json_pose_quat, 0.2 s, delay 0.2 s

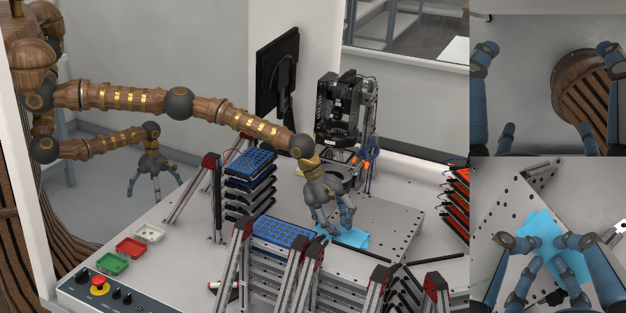R 947 -702 927, 38 -33 -87, -60 62 -50, 33, tips 0 -26 179, 26 0 178, 0 26 178, -26 0 178. L 440 13 687, 0 0 -100, 0 -100 0, 195, tips 0 110 179, 110 0 179, 0 -110 179, -110 0 179. Camera 320 -1954 1950, 20 85 -49, 97 -23 -1
{"right": {"position": [0.947, -0.702, 0.927], "rotation": [0.116, -0.367, 0.894, -0.231], "gripper": 0.033, "thumb": [0.000, -0.026, 0.179], "index": [0.026, 0.000, 0.178], "middle": [0.000, 0.026, 0.178], "ring": [-0.026, 0.000, 0.178]}, "left": {"position": [0.440, 0.013, 0.687], "rotation": [0.001, -1.000, 0.000, 0.001], "gripper": 0.195, "thumb": [0.000, 0.110, 0.179], "index": [0.110, 0.000, 0.179], "middle": [0.000, -0.110, 0.179], "ring": [-0.110, 0.000, 0.179]}}

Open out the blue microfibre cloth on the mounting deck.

{"right": {"position": [0.946, -0.702, 0.963], "gripper": 0.030, "thumb": [0.000, -0.025, 0.179], "ring": [-0.025, 0.000, 0.178]}, "left": {"rotation": [0.001, -1.000, 0.000, 0.000]}}
